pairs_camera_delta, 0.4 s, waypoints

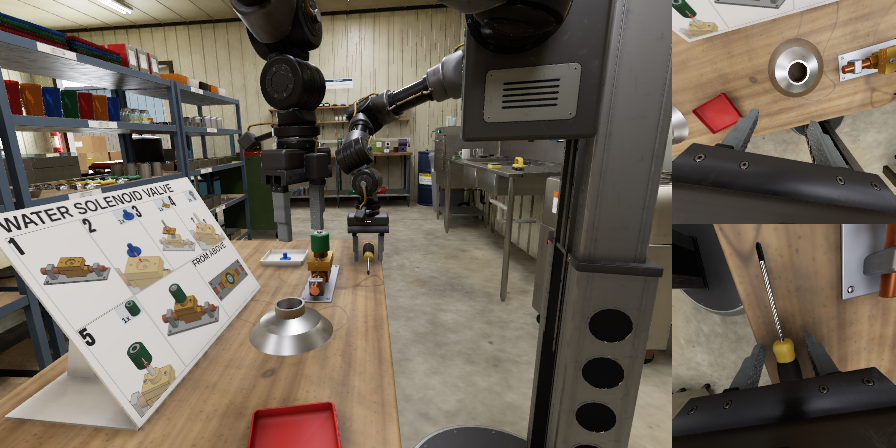R 91 91 993, 3 97 23, -100 1 9, 55. L -53 5 552, 3 97 23, 56 -21 80, 68. Camera 336, -3 -97 -23

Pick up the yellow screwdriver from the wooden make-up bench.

R: position x=+0 y=+0 z=+0 grip=-55 | L: position x=+0 y=+0 z=+0 rotation rx=+0.0 ry=+0.1 rz=+0.0
